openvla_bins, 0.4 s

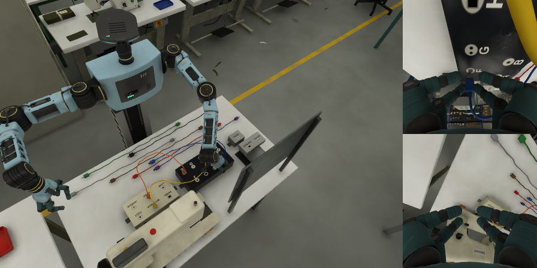R -557 268 998, 19 61 77, 30 -78 54, 20, tips 19 -19 109, 19 18 108, -19 21 131, -19 -21 131. L 107 148 1353, 34 22 91, -61 -69 39, 23, tips 19 20 109, 19 -20 109, -19 -13 129, -19 13 130. Base. Camera 1306, 6 -55 -83

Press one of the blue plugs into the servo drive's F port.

128 128 128 128 128 128 47 128 128 128 128 128 128 128 128 128 128 128 128 128 128 128 128 128 128 53 128 128 128 128 128 128 128 128 128 128 128 128 128 128 128
